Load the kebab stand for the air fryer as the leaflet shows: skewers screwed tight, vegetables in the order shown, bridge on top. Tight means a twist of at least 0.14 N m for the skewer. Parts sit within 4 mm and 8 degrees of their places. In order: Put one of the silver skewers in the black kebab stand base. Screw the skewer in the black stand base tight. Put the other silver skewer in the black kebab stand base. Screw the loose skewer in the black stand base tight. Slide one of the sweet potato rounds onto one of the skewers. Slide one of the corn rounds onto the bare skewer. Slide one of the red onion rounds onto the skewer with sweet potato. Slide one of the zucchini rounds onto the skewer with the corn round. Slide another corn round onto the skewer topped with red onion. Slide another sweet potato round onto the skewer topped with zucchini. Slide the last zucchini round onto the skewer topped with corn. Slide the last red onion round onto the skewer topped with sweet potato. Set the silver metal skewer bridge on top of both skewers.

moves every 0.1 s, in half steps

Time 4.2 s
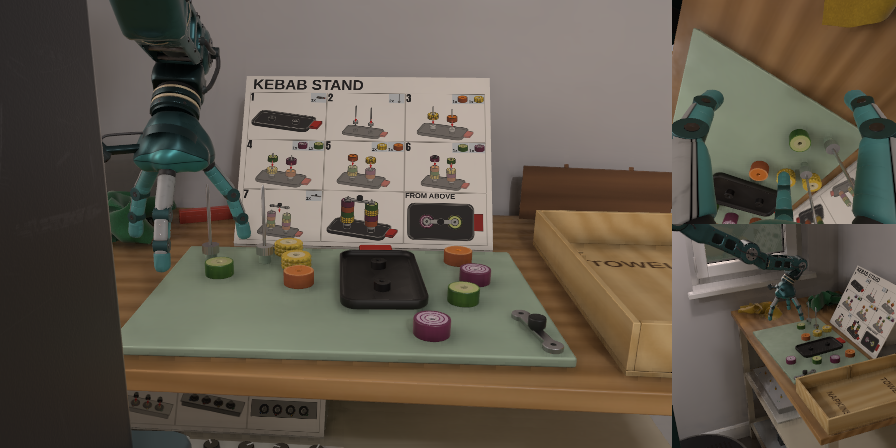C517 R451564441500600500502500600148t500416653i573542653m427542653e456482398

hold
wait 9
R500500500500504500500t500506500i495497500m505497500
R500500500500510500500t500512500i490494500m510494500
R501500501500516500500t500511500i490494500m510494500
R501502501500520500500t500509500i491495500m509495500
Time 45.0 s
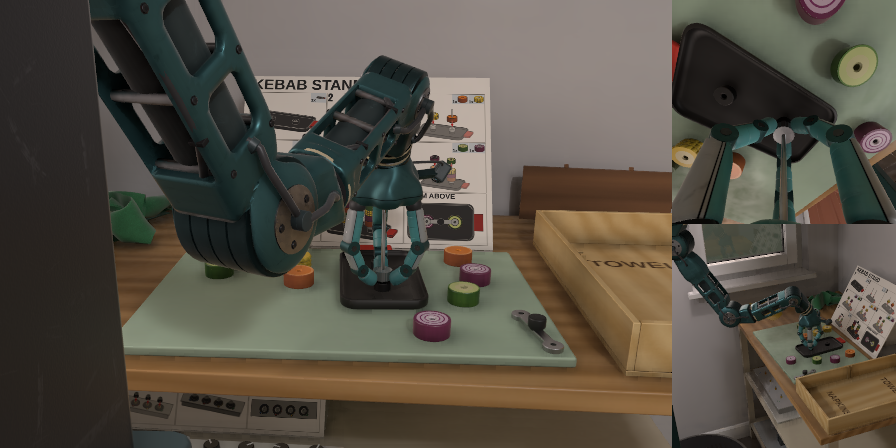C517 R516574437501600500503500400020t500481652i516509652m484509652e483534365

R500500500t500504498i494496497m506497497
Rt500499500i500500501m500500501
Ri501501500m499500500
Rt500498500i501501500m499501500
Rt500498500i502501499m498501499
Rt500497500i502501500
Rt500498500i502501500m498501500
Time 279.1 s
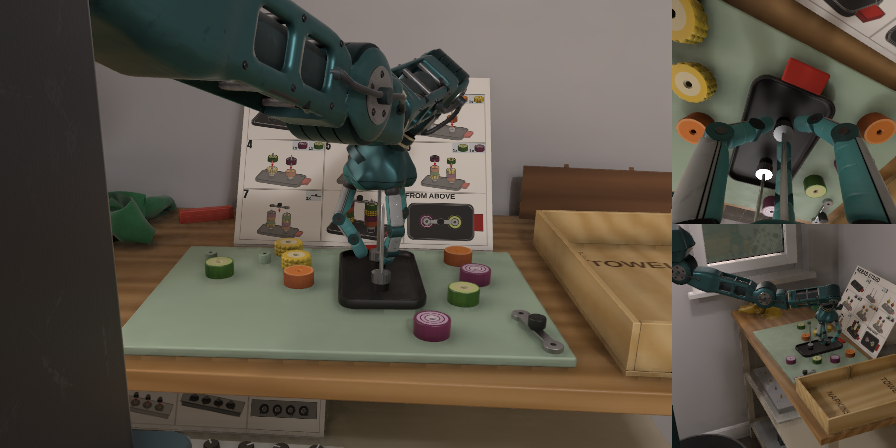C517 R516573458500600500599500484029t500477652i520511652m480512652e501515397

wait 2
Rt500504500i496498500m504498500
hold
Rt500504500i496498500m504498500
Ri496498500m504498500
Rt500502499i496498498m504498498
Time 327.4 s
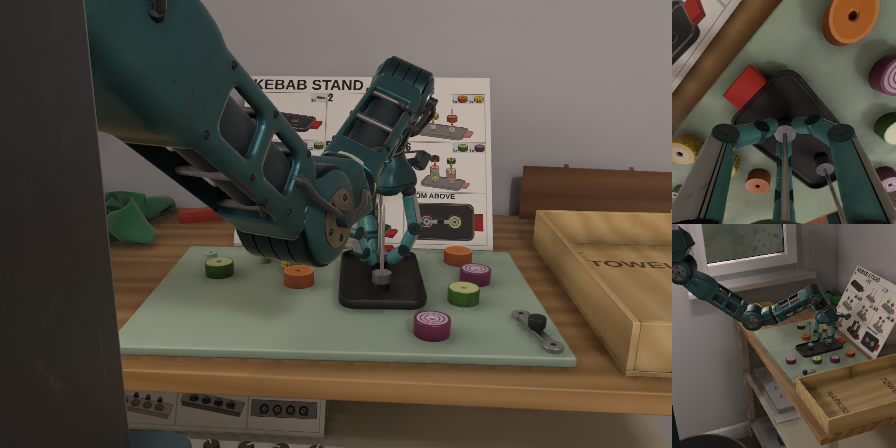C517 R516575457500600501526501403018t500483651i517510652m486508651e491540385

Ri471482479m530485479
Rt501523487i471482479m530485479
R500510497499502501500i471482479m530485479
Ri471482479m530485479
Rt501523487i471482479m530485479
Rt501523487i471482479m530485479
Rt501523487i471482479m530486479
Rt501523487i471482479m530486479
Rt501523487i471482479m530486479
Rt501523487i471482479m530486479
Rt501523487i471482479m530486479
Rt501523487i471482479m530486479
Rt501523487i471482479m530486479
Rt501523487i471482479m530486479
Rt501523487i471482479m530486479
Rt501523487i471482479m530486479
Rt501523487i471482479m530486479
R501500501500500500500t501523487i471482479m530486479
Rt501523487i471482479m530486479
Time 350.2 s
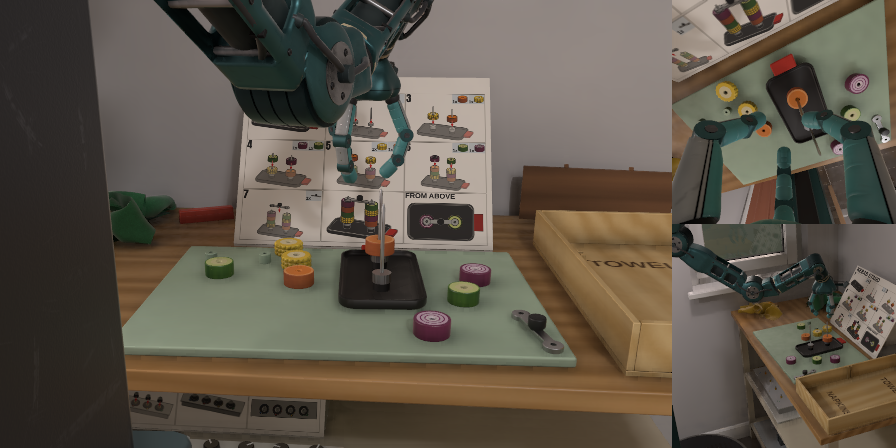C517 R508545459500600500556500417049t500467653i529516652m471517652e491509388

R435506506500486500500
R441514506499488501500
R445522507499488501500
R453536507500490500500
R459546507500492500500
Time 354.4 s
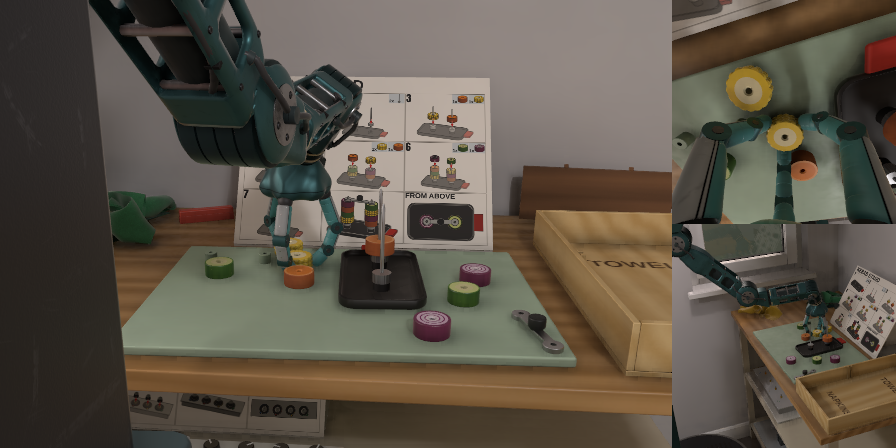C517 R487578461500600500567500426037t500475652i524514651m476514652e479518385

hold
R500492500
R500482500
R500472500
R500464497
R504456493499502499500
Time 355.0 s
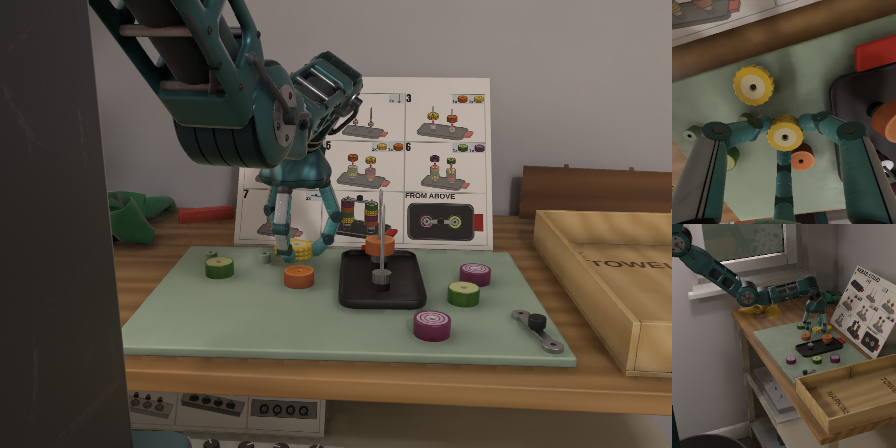C517 R487573461500600500567500426037t500475652i524514651m476514652e479518385

R508450489499506499500
R517450486500508500500
R523452483500510500500
R527454482500512500500
R528454480500514500500
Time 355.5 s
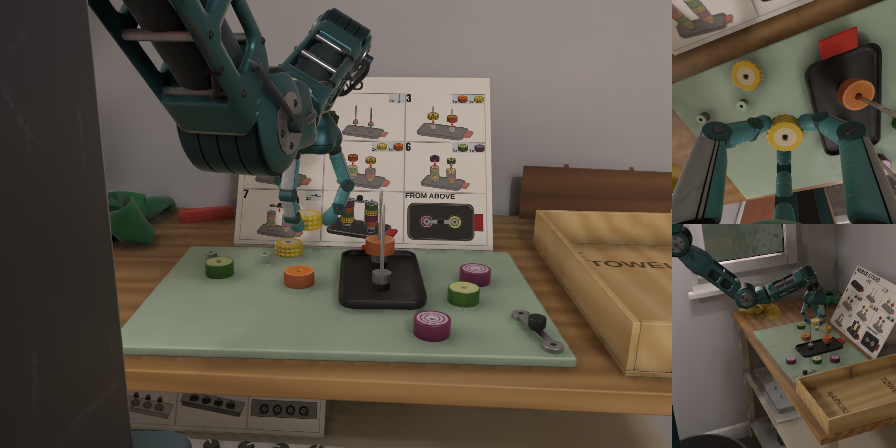C517 R491560457500600500562500421037t500475652i524514651m476514652e481520383

R528454477499512501500
R525452477499512501500
R527452479499512499500
R527456479499512499500
R531460477500512500500
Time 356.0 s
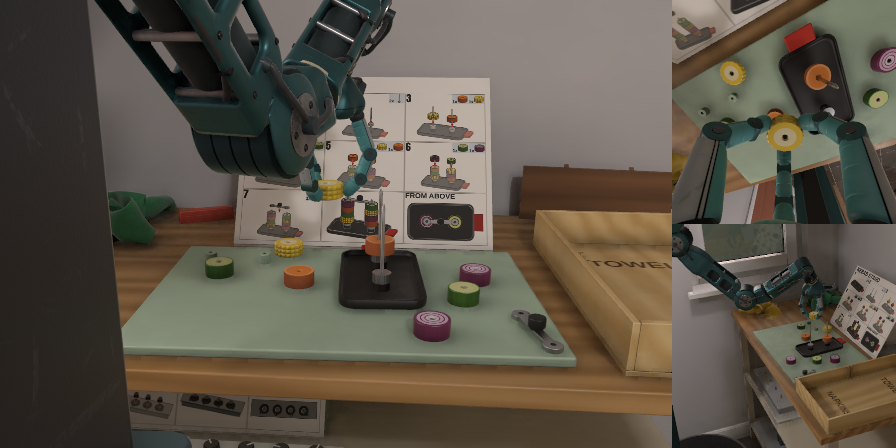C517 R498549452500600500553500415037t500475652i524514651m476514652e484519382

R535466473500512500500
R540476472500510500500
R542486469497510500500
R545492466499510501500
R544496465500508500500
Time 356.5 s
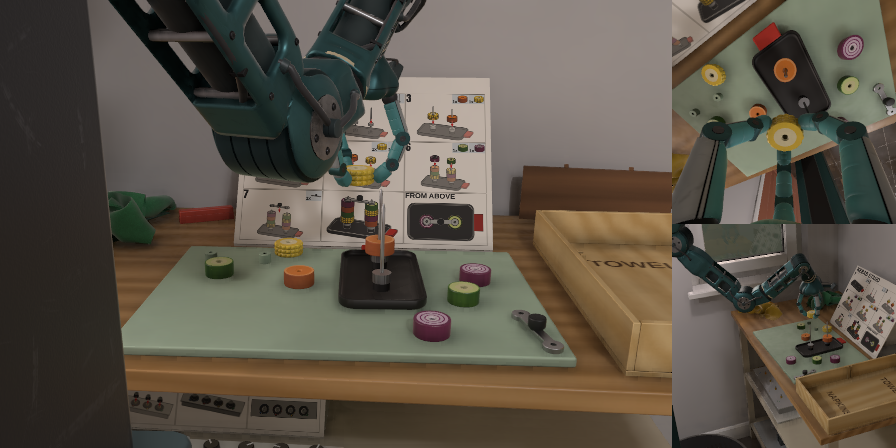C517 R508543444500600500544500410037t500475652i524514651m476514652e489520379

R538500468500506500500
R530502473499506499500
R520508483
R511512492
R506510497
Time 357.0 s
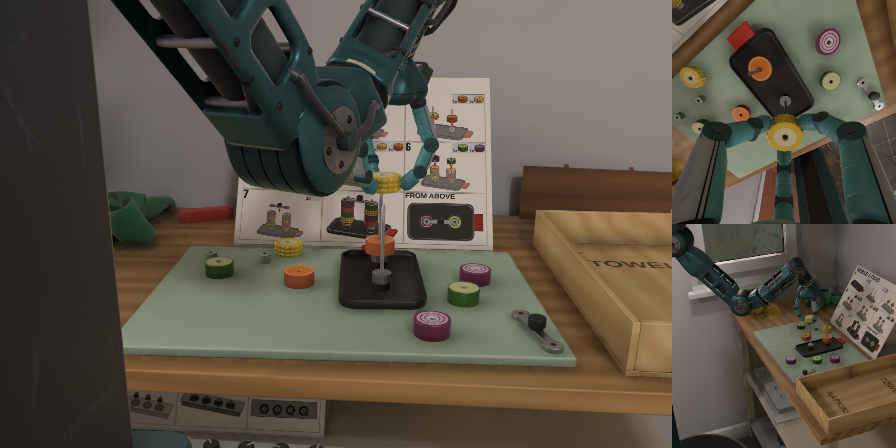C517 R515544438500600500540500409037t500475652i524514651m476514652e492522375

hold
R500500500500502500500i485492494m516492493
hold
R499500499500500500500
hold
R500504500
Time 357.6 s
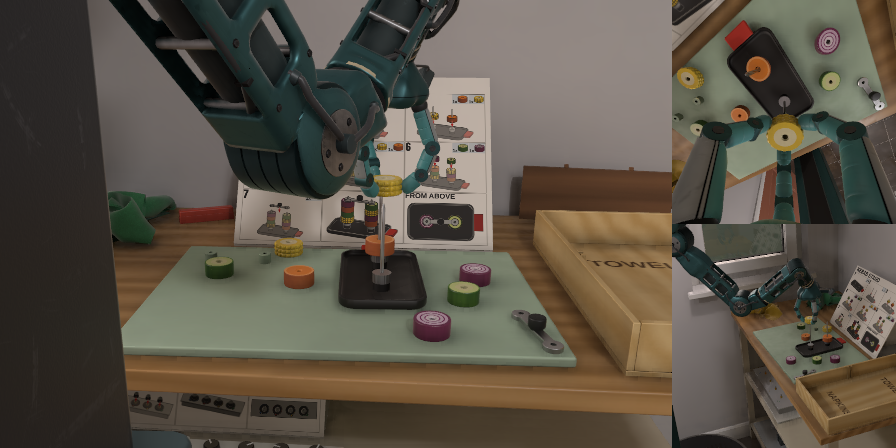C517 R516545438500600500540500408037t500475652i524514652m476514652e492522375

R499506501
R499508501
R497508500
R499508499
R500508500
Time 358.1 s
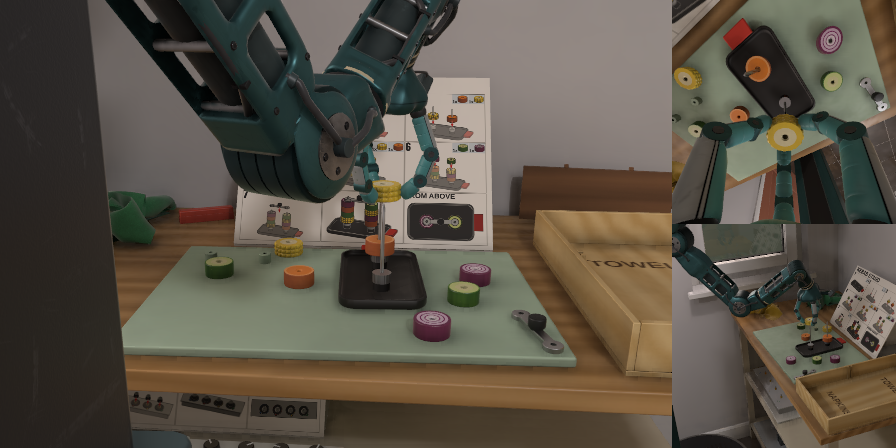C517 R515547438500600500540500408037t500475652i524514652m476514652e491523374

R501506501
R500508500
R500508500
R500508500
R500508500i485492494m516492493
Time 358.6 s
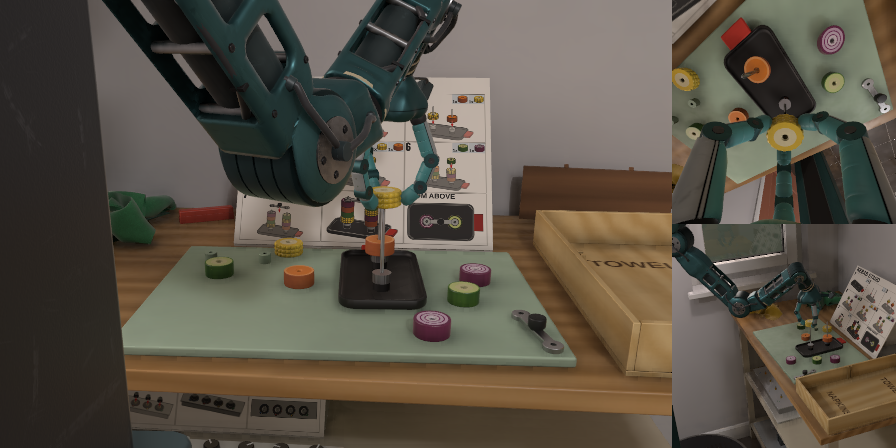C517 R516549438500600500540500408037t500475652i524514652m476514652e491523374

R500508497i485492494m516492493
R500508500i485492494m516492493
R500510500i485492494m516492493
R499512501i485492494m517492493
R500512500i485492494m517492493
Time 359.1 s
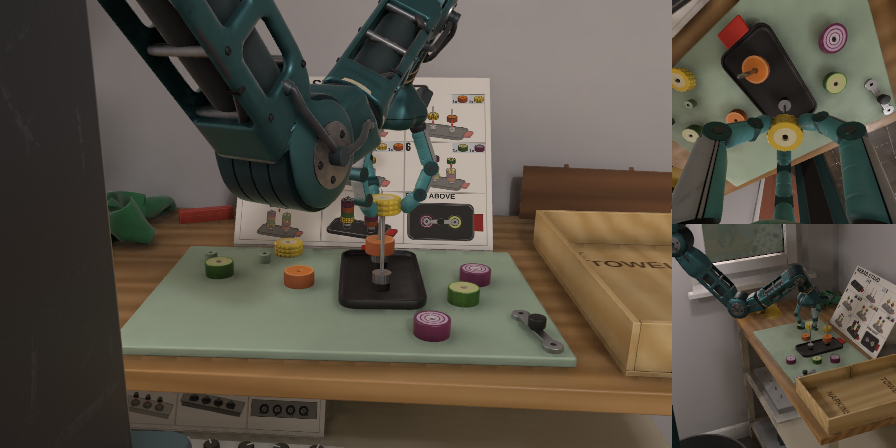C517 R515551438500600500540500408037t500475652i524514652m476514652e491524373

R500512500i485492494m517492493
R500512500i485492494m517492493
R499512501i484492494m517492493
R499512501i484492494m517492493
R499512501i484492494m517492493
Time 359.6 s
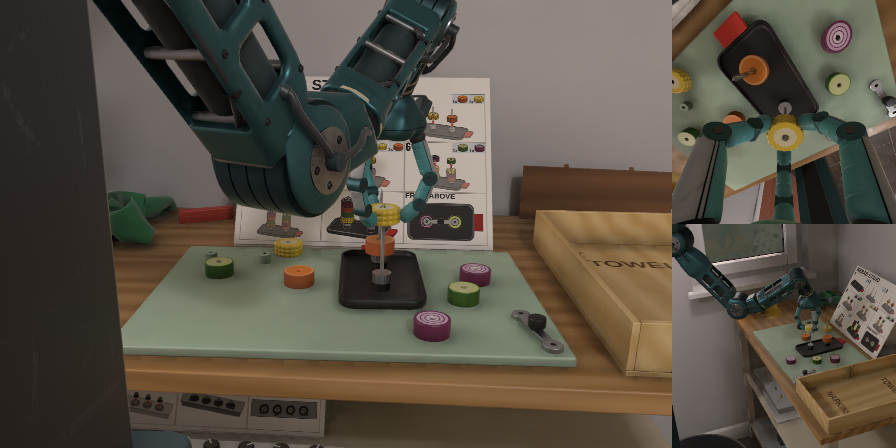C517 R515554438500600500540500408037t500475652i524514652m476514652e490525372

R499512501t500511496i484492494m517492493
R499512501i484492494m517492493
R499512501i484492494m517492493
R500514500i484492493m517492492
R500514500i484492493m517492492
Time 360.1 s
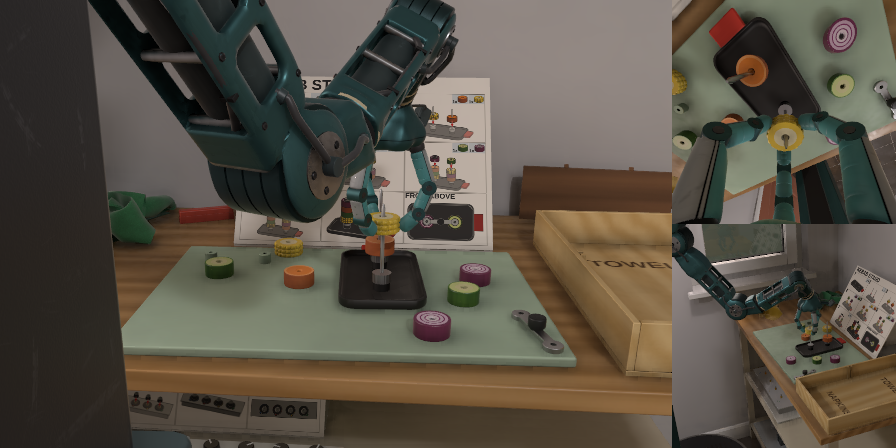C517 R515557438500600500540500408037t500475652i524514652m476514652e489526371

R499512501i484492493m517492492
R500510503i484492494m516492493
R500510500i484492494m517492493
R500512500i484492494m517492493
R501514501i484492493m517492492
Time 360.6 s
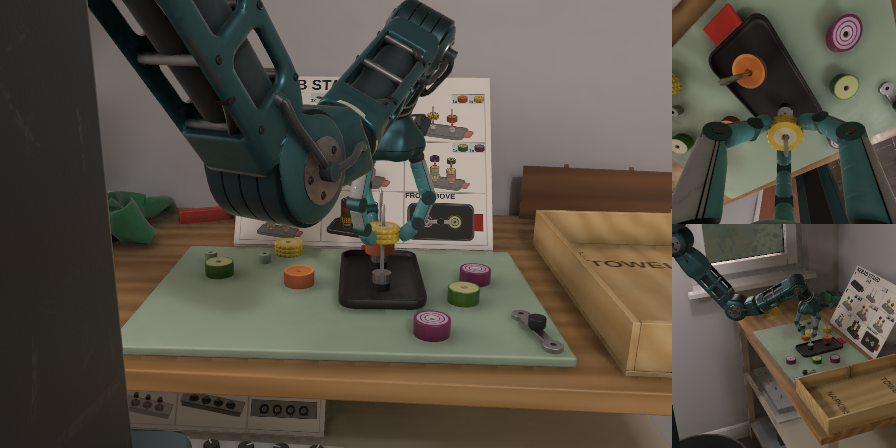C517 R515560438500600500540500408037t500475652i524514652m477514652e489526370

R501514501i484492493m517493493
R501512501i484492493m517492493
R500512503i484492493m517493492
R499512501i484493493m517493492
R499512501i484493493m517492492
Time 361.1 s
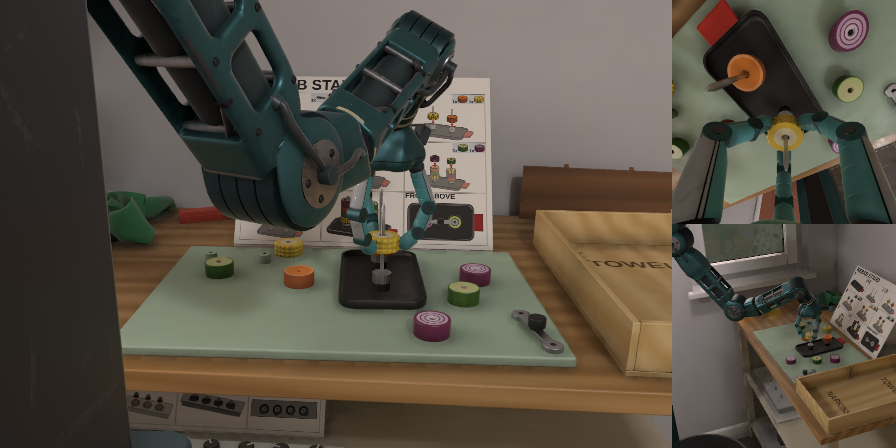C517 R515563438500600500540500408037t500475652i524514652m476514652e488527370

R501512501i484493494m517493493
R501512501i484493493m517493493
R500512500i484493493m517493493
R499514501i484493494m517493493
R499514501i484493493m517493493
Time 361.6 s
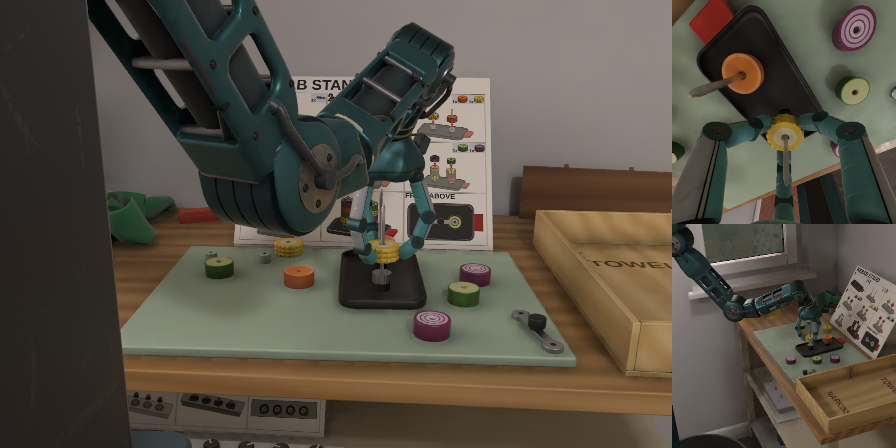C517 R515567438500600500540500408037t500475652i524514652m476514652e488528369

R499512501i484493493m517493493
R500512500i484493493m517493493
R500512500i484493493m517493493
R500510500i484493493m517493493
R499506501i484493493m517493493
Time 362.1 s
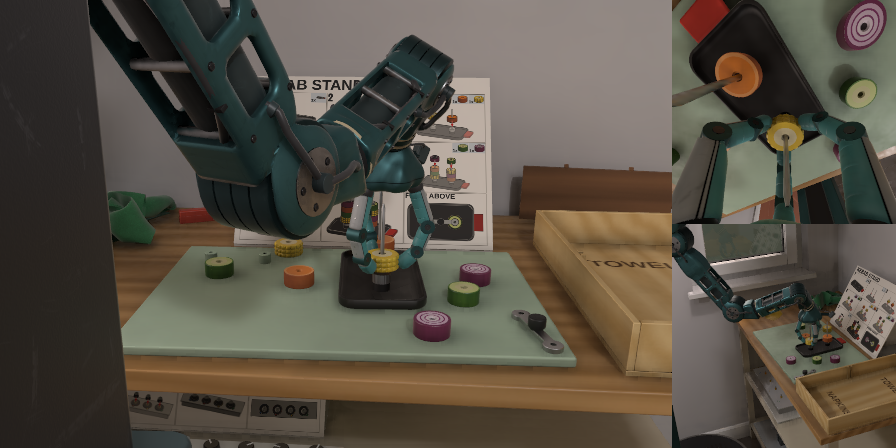C517 R515570438500600500540500408037t500475652i524514652m476514652e488528368

R500504500i484493493m517493493
Ri484493493m517493493
R500504500i484493493m517493493
R500504500i484493493m517493493
Ri484493493m517493493
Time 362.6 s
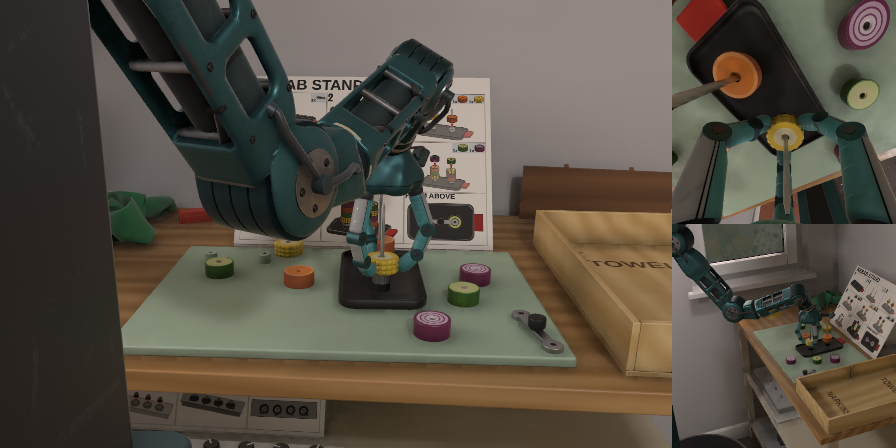C517 R515570438500600500540500408037t500475652i524514652m476514652e487528368

Ri484493493m517493493
Ri484493493m517493493
Ri484493493m517493493
Rt500508496i488495495m513495495
Rt500503499i496498499m504498499
Rt500499500i501500500m499500500
Rt500499500
Rt500498500i501501500m499501500
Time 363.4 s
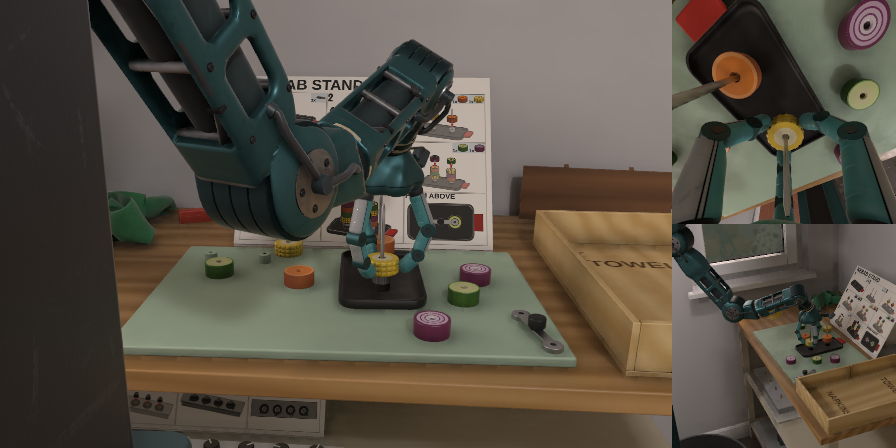C517 R515571438500600500540500408040t500473652i526515652m475515652e487528368

Rt500498500i502501500m498501500
Rt500497500i503502500m497502500
hold
Rt500496500i501500500
hold
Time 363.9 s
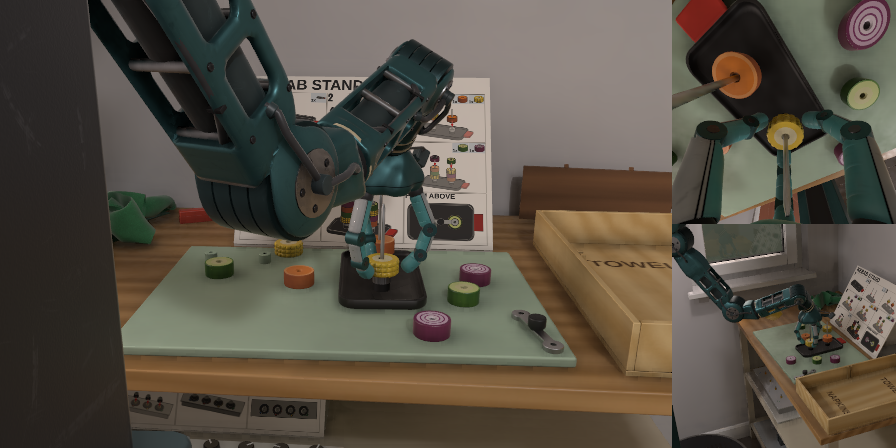C517 R515570438500600500540500408048t500469652i529517652m472516652e487528368

hold
hold
R500492500
R499482499
R500468500
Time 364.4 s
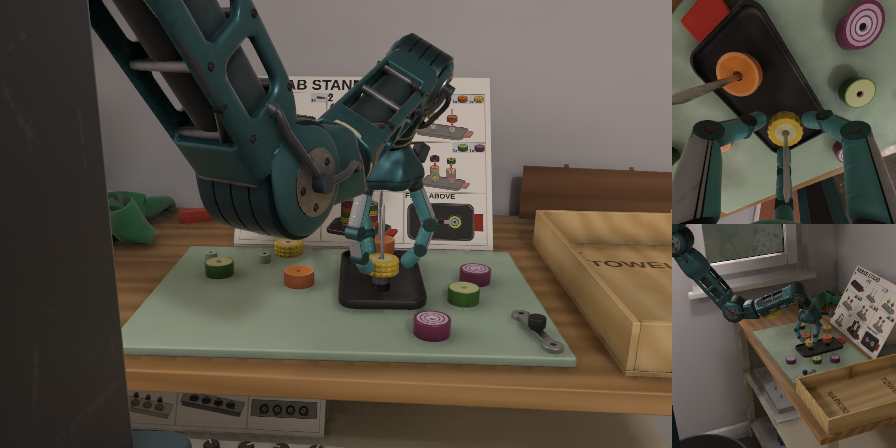C517 R515568438500600500540500408049t500467652i528516652m472516652e488528368

R500458500
R501446501
R501438501
R500434500
R500434500
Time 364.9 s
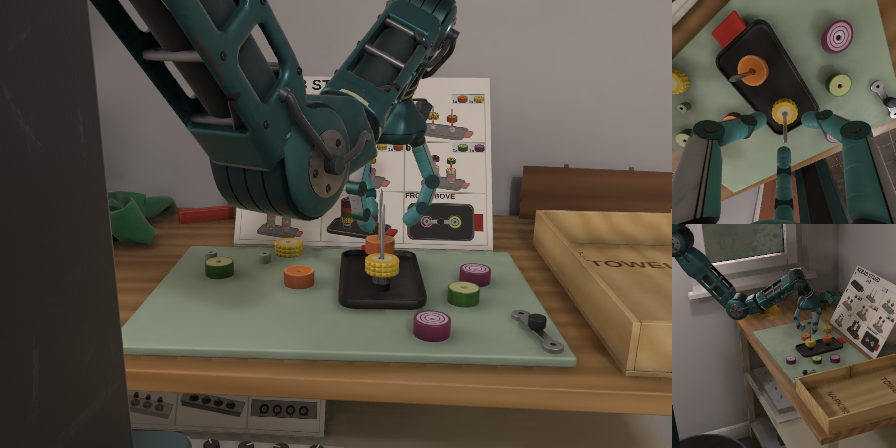C517 R515553438500600500540500408049t500467652i528516652m472516652e490525371

R508438503500502500500
R521448507500508500500
R540468514499514501500
R555488518499518501500
R562500520500520500500
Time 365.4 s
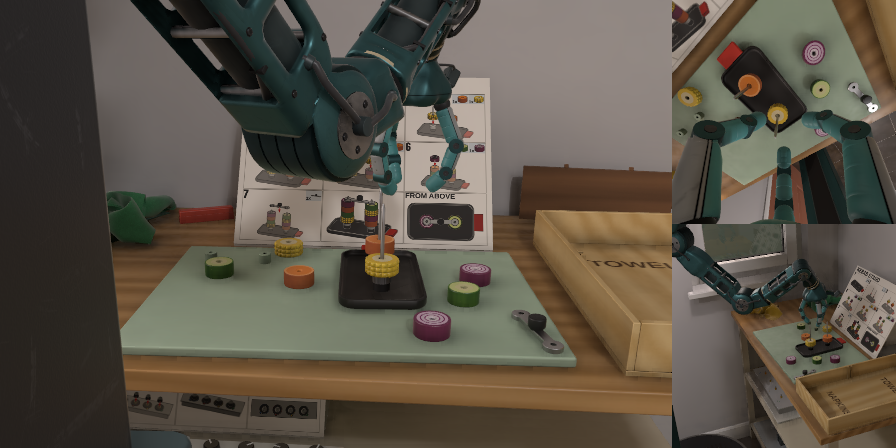C517 R524545441500600499530500405049t500467652i528516652m472516652e495519377

R562506520501522499500
R559516517501522499500
R554526514500524500500
R548536514500524500500
R545544514501522499500
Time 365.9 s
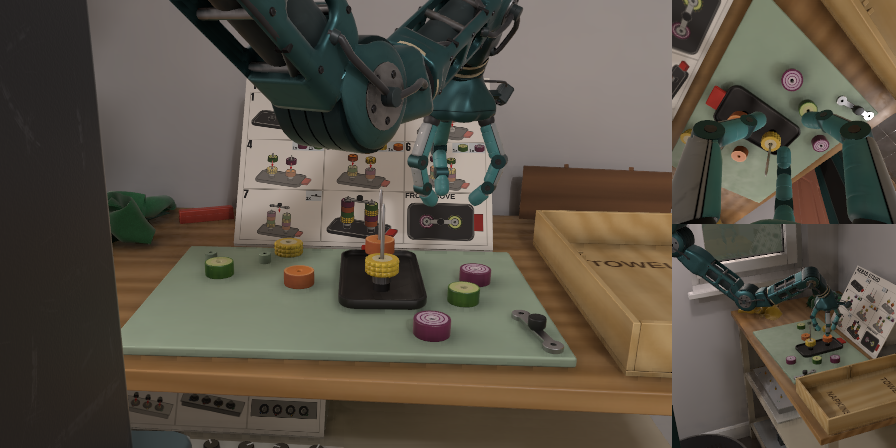C517 R538551445499600499510499401049t500467652i528516652m472516652e501513378

R542548514501522499500
R541550513501522499500
R537554511501518499500
R528556509501514499500
R517552506
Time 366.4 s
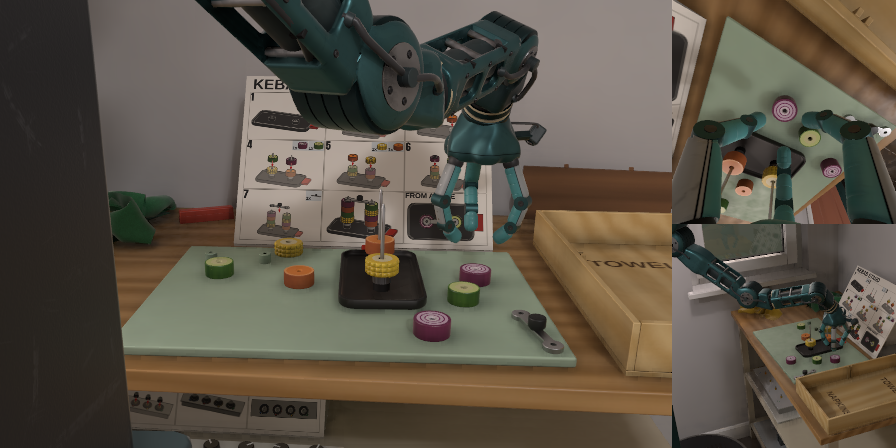C517 R547564448499600500494500400049t500467652i528516652m472516652e505510380

R506548503
R500536500
R500526500
R500514500
hold
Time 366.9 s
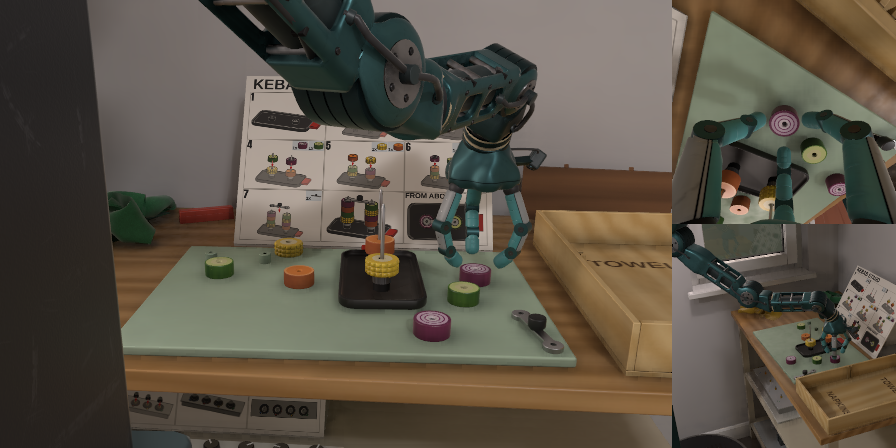C517 R548571448500600500494500400049t500467652i528516652m472516652e505509380

hold
hold
R501504501
R503508503
R504510501
R504510501
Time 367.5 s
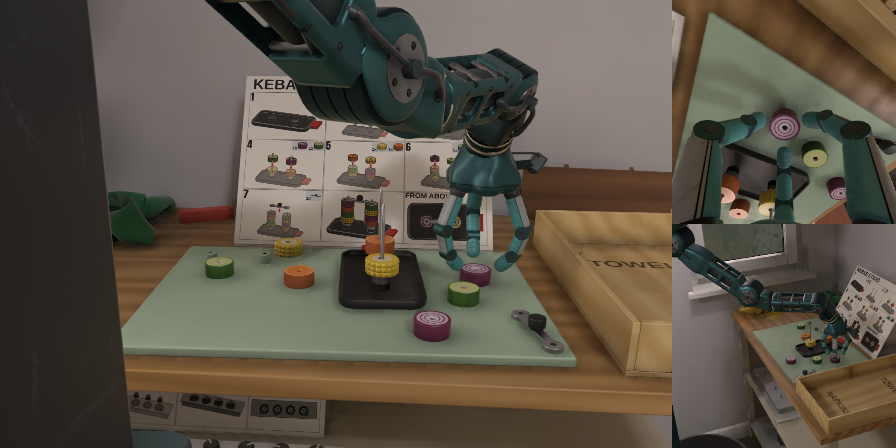C517 R549573448500600500494500400049t500467652i528516652m472516652e506508380

R503510500
R500510500
R500512500
R500512500
R500510500
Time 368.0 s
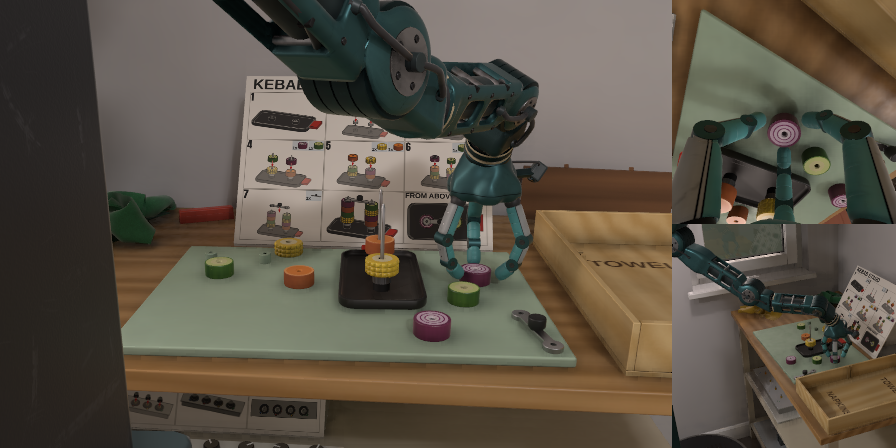C517 R549576448500600500494500400049t500467652i528516652m472516652e506507381

R500510500
R499508501
hold
hold
hold
Rt500504500i497498500m503498500
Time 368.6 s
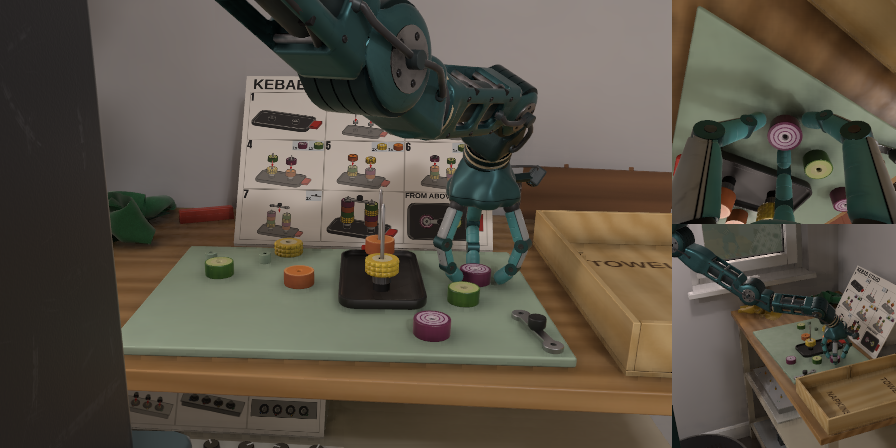C517 R549577449500600500494500400049t500467652i528516652m472516652e506506381

Ri496498500m504498500
Rt500504500i496498500m504498500
Rt500504500i496498500m504498500
Rt500504500i496498500m504498500
Rt500504500i499499500m501499500
Rt500503499i495497498m505497498
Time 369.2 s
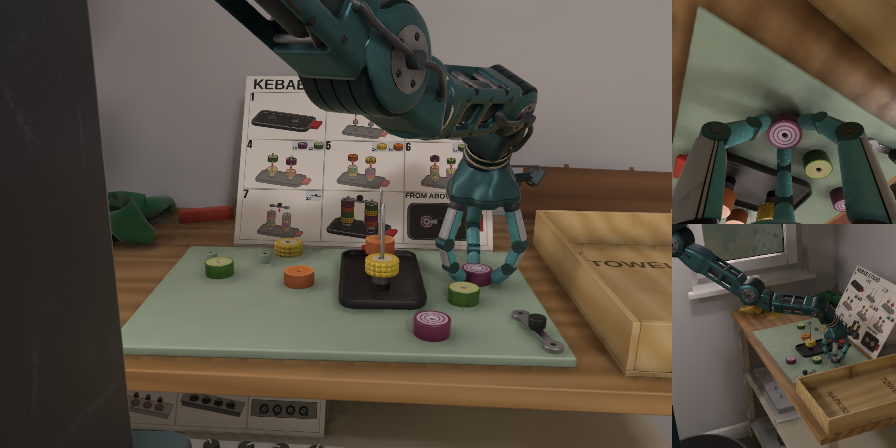C517 R549577449500600500494500400038t500473653i524514653m476514653e506506381

Rt500508497i489494495m511494495
Rt500512495i483490492m517490492
Rt500512495
hold
Ri485491493
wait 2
R500492500
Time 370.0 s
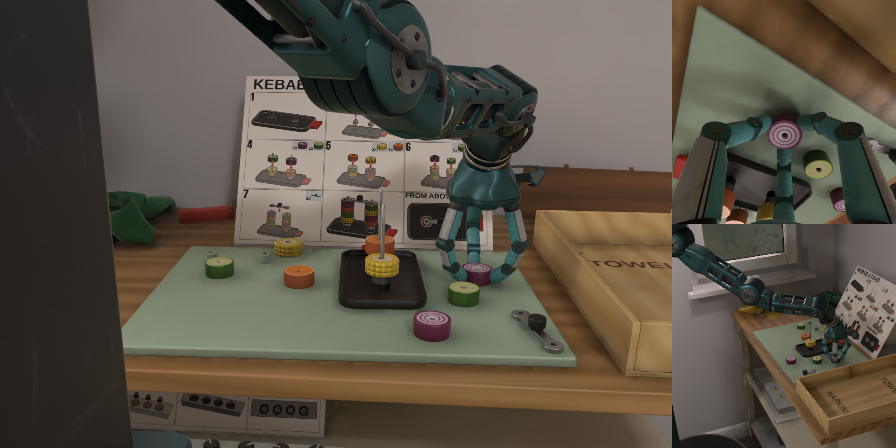C517 R549577449500600500494500400035t500474652i523513652m477513652e506506381

R501482499
R501470499
R499462499
R490452501500494500500
R480446506499486499500
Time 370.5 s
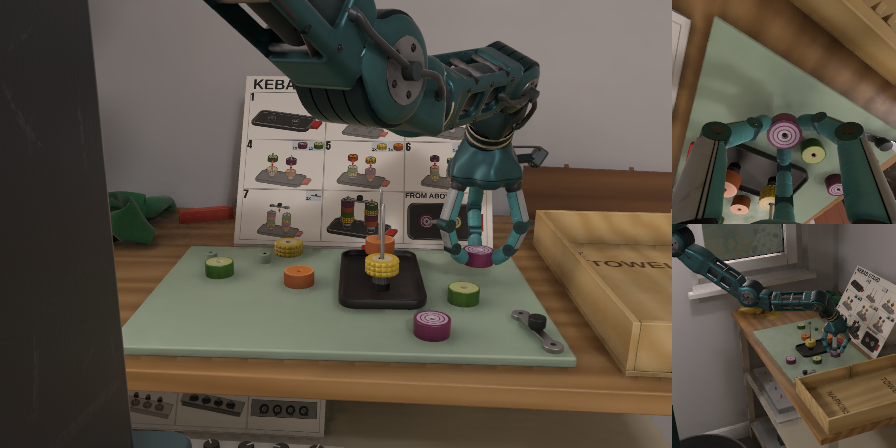C517 R549571448500600500495500400035t500474652i523513652m477513652e505509380

R475442508500480500500
R470444507499478501500
R469446508499478501500
R467448510500478500500
R467448510500476500500
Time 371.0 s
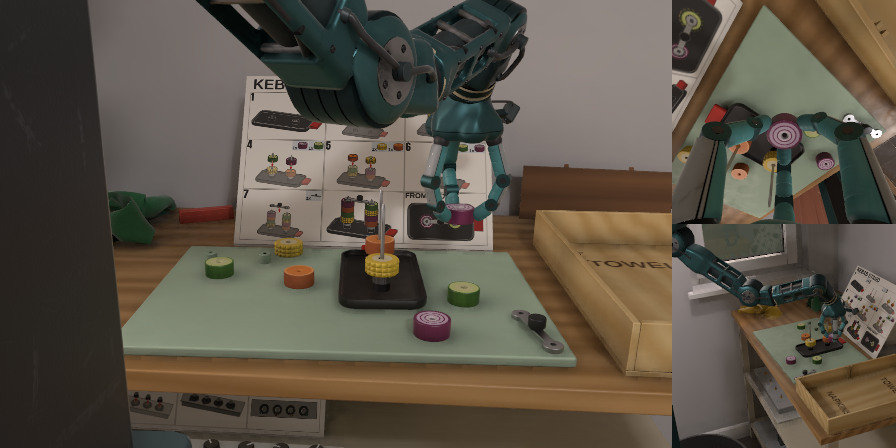C517 R541555451500600500514500401035t500474652i523513652m477513652e503509382

R467448510499476501500
R467450510499476501500
R465456510500478500500
R456468513500480500500
R446482514499482501500
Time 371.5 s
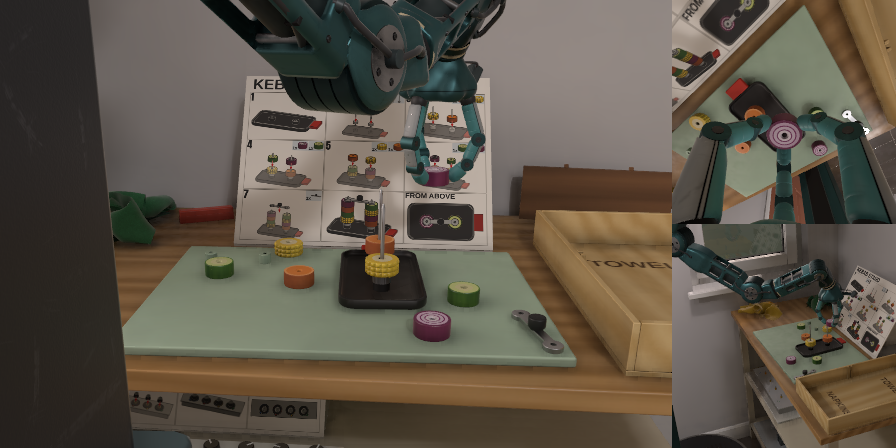C517 R532544453500600500534500406035t500474652i523513652m477513652e501506385

R442492516499484501500
R441496517500484500500
R449498514500486500500
R459502510499488501500
R473508507
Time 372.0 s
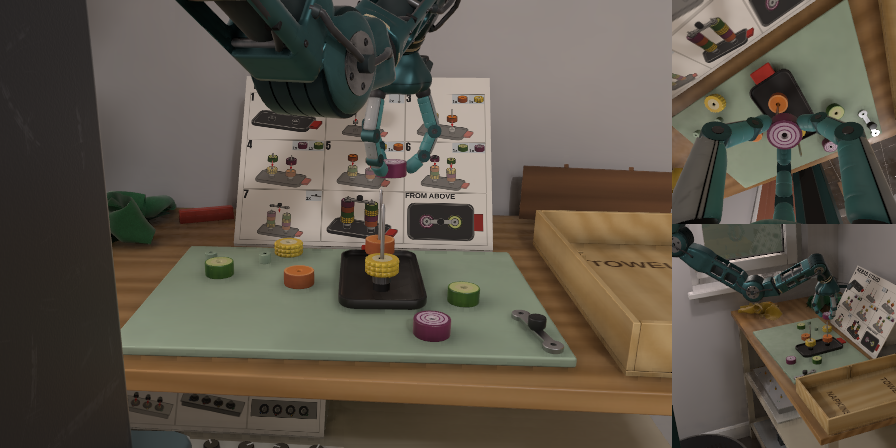C517 R518543457500600500546499411035t500474652i523513652m477513652e496507388

R484512504501496501500
R493510501
hold
hold
R500500500
R500502500
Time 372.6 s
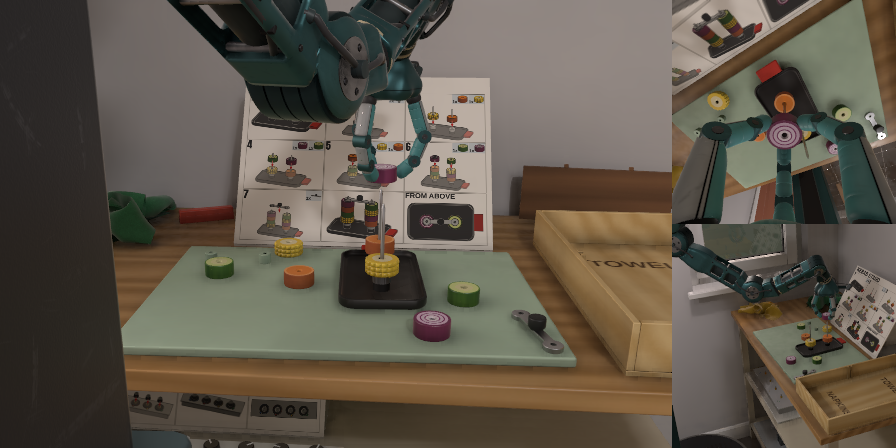C517 R516544458500600500548500412035t500474652i523513652m477513652e494508387

R499506501
R497508503
R497508503
R499508501
R500508500
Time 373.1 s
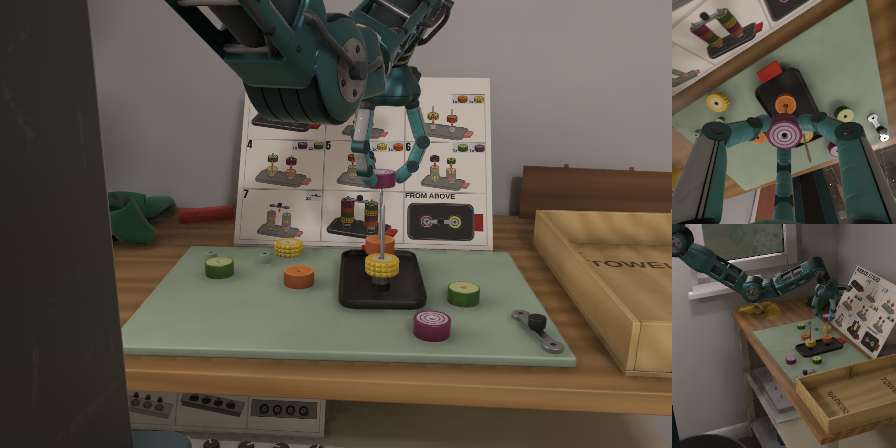C517 R516546458500600500548500412035t500474652i523513652m477513652e494509387

R499508499
R499508499
R500510500
R500510500
R500510500
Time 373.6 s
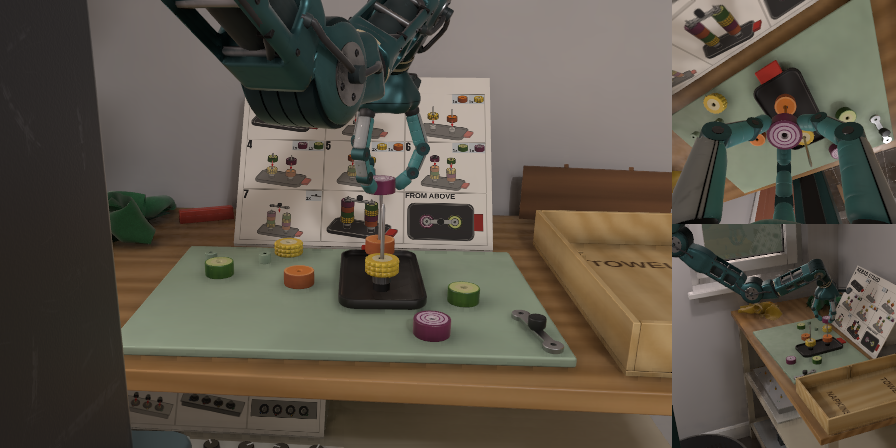C517 R516549458500600500548500412035t500474652i523513652m477513652e494510387

R499510501
R497512500
R497514500
R499512501
R499510501t500512495m515492494
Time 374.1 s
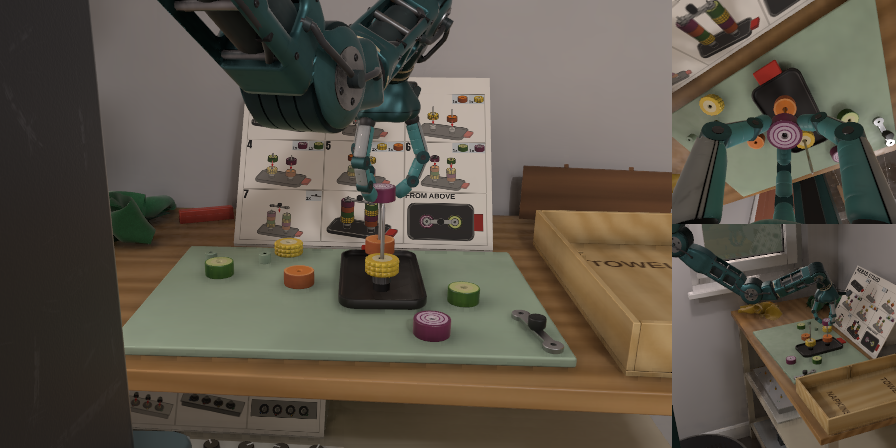C517 R516551458500600500548500412035t500474652i523513652m477513652e494510386

R499510501
R497512500
R497512500
R499512501
R499512501
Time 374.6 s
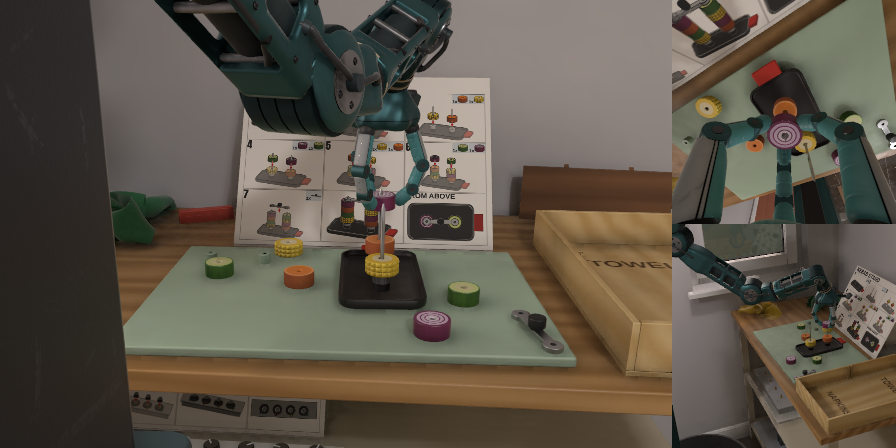C517 R516554458500600500548500412035t500475652i523513652m477513652e493511386

R499512501
R499512501
R499512501
R499512501
R500512500
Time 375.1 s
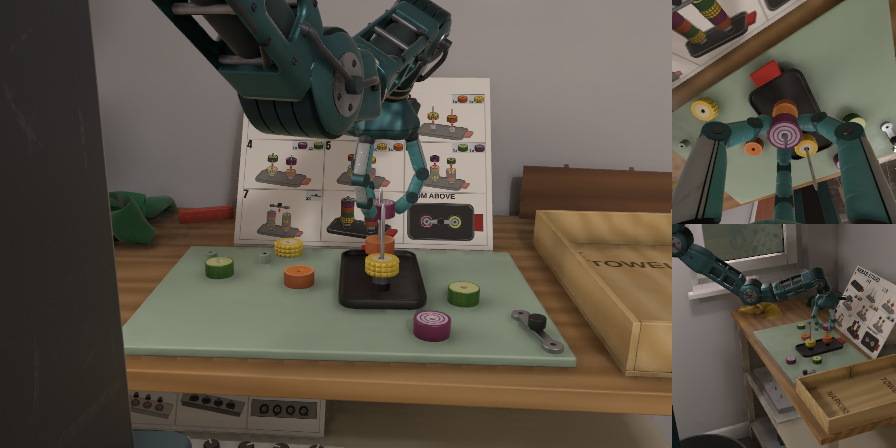C517 R516557458500600500548500412035t500475652i523513652m477513652e493512385

R500512500
R499512501
R499510501
R499510501
R499512501
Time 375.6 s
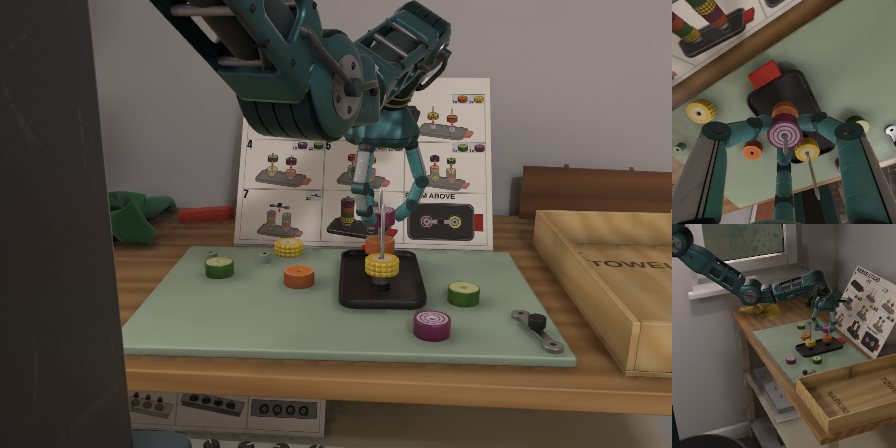C517 R516560458500600500548500412035t500475652i523513652m477513652e493512385

R497514500
R497514500
R497512500
R500512500
R500512500
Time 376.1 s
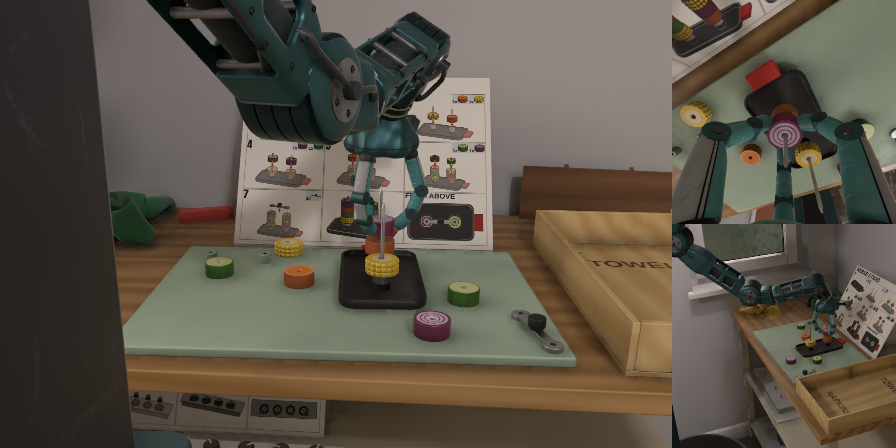C517 R516563458500600500548500412035t500475652i523513652m477513652e493513385

R499512501
R499512501
R499510501
R499506501
R499504501
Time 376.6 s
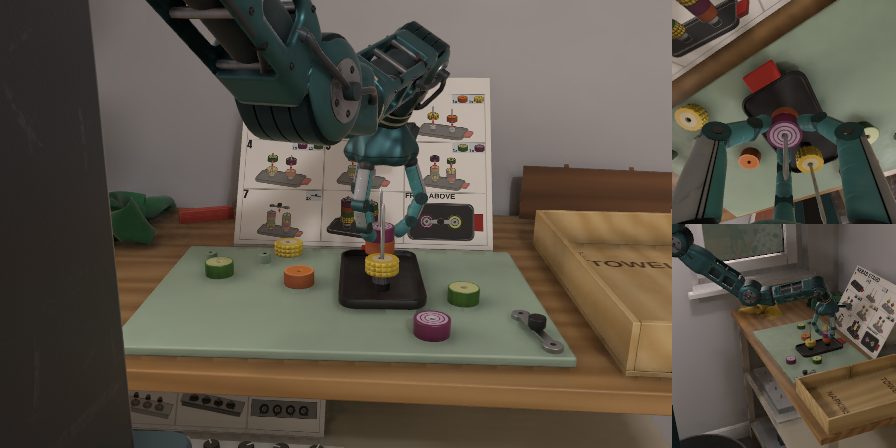C517 R516565458500600500548500412035t500475652i523513652m477513652e493513385

hold
R499504501
hold
R499500501
Rm516492493
hold
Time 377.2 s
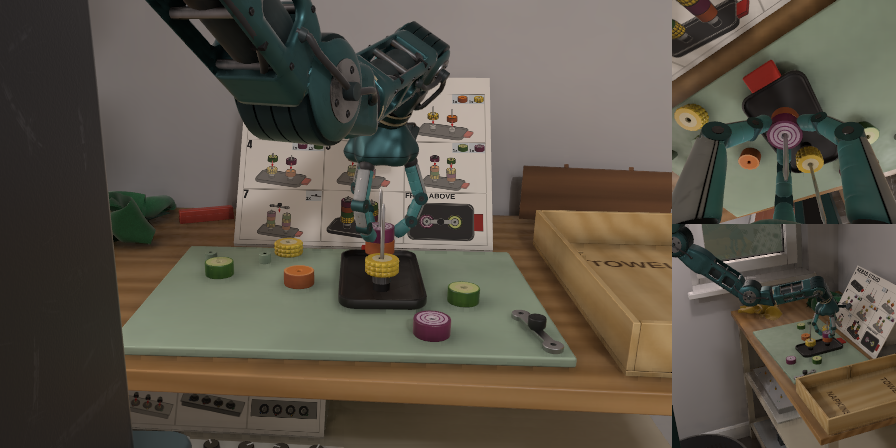C517 R516565458500600500548500412035t500475652i523513652m477513652e493513385

hold
Rm516492493
Rm516492493
Ri485492494m515493494
Rt500505498i493496497m507496497
Rt500499500i500500501m500500501
Ri501500500m499500500
Rt500499500i501501500m499501500
R499502501t500498500i501501499m498501499
Rt500497500i502501500m497501500
Rt500496500i503502500m497502500
hold
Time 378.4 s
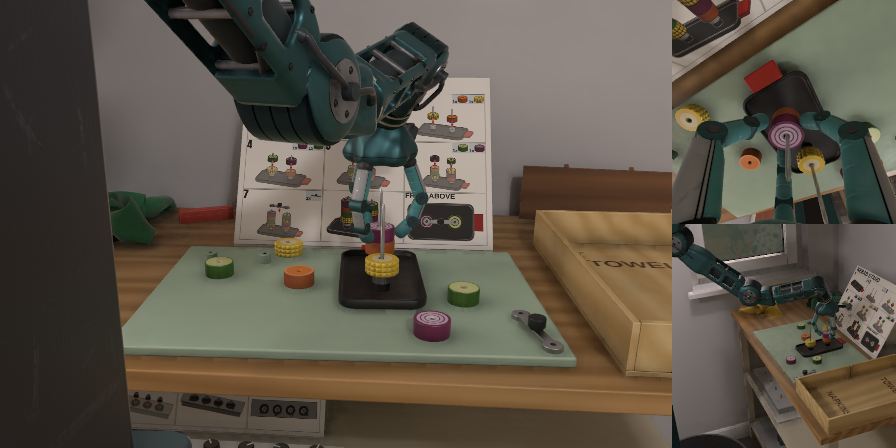C517 R516566458500600500548500412043t500471652i526515652m474515652e492513385

Rt500498500i501501500
hold
Rt500499500
Rt500499500i501500500m499500500
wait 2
R500498500
R500492500
R500482500
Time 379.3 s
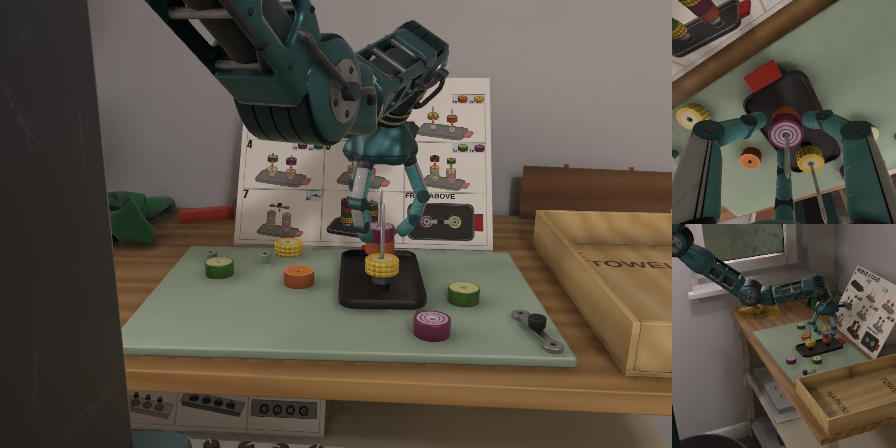C517 R516565458500600500548500412049t500467652i529517652m471517652e493513385

R500470500
R500460500
R500448500
R501440499
R503438497
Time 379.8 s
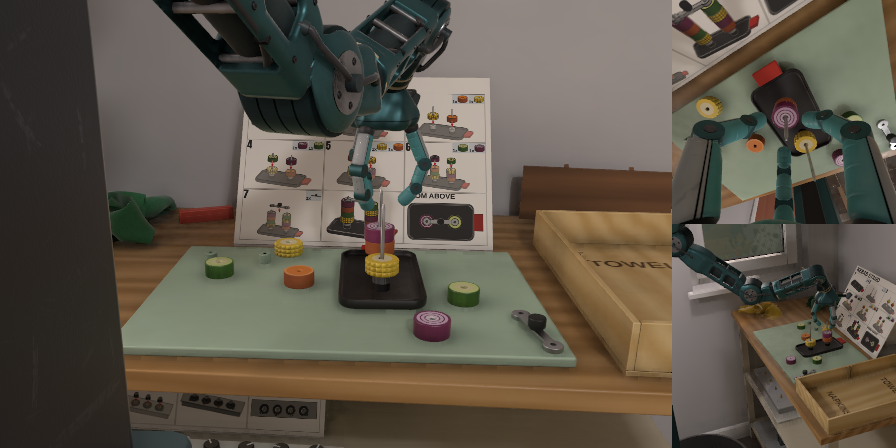C517 R516552458500600500548500412049t500467652i529517652m471517652e493511386

R506440494
R516456482497502500500
R528476466
R538494456500504500500
R542502455500504500500
